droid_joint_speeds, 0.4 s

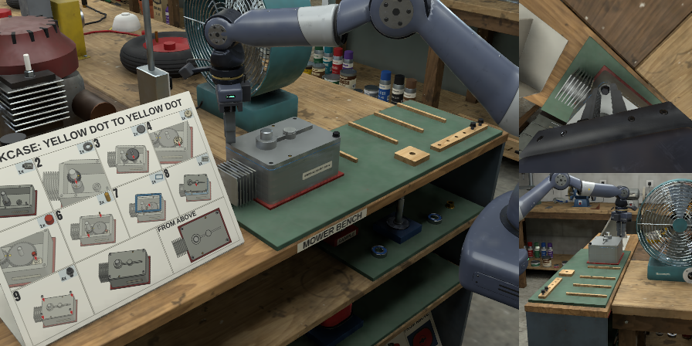R joints -14 62 36 0 83 -29, 676 157 126, -1 -1 -100, 69 -72 0, 20. Torso joints 528. Base. Camera -48 1046 653, 52 -71 -48, -81 -59 0

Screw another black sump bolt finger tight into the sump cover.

[0.00, 0.00, -0.01, 0.00, 0.01, -0.01, 0.86, 0.000, 0.000, 0.000, 0.000]
